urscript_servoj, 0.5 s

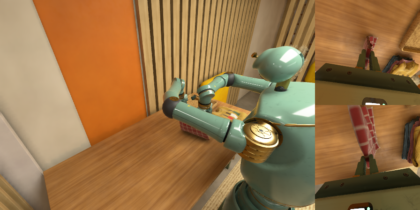R joints 105 2 -87 102 -134 122 54, 411 43 930, 8 -10 -99, 5 -99 11, 11. L joints 110 17 -98 76 -106 100 30, 567 50 931, -6 -11 -99, 5 -99 11, 12. Torso joints 231. Base. Camera 32 697 1477, 67 -55 -50, -66 -74 -6
servoj([1.8260, 0.0395, -1.5260, 1.7733, -2.3332, 2.1359, 0.9399]) # right
rq_move(228) # right
servoj([1.9280, 0.2913, -1.7028, 1.3239, -1.8458, 1.7439, 0.5228]) # left
rq_move(227) # left
set_torso([0.231])
set_base([0.000, 0.000, 0.0000])

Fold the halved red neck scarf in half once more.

servoj([1.9892, 0.1365, -1.4777, 1.8025, -2.2168, 2.2164, 0.7936]) # right
rq_move(241) # right
servoj([2.0328, 0.1889, -1.6694, 1.1686, -1.7939, 1.8472, 0.4811]) # left
rq_move(239) # left
set_base([0.000, 0.000, -0.0005])
